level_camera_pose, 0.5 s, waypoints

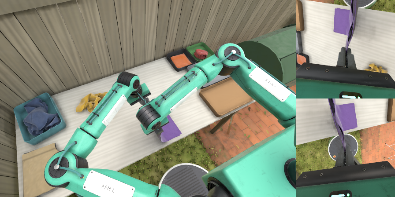R 65 712 285, 25 95 20, 85 -31 42, 3. L -7 710 417, 31 95 7, -85 30 -42, 3. Base. Camera 1067, 2 85 53, 100 -2 0
R516678321525595520585469542003 L498678354531595507415530458003 B500500500

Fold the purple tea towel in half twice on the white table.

R513689320520596518587474543002 L496688353526596505413526457002
